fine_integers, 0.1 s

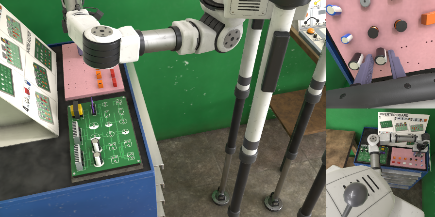R 719 -121 1002, 1 0 -100, -32 95 0, 31. Base. Camera 308 914 1732, 8 -71 -70, -100 -10 -2
71887,-12073,100237,-5071,30924,46,3064,0,0,0

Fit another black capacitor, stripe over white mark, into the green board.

71885,-12072,99737,-5059,30917,35,3064,-10,7,0
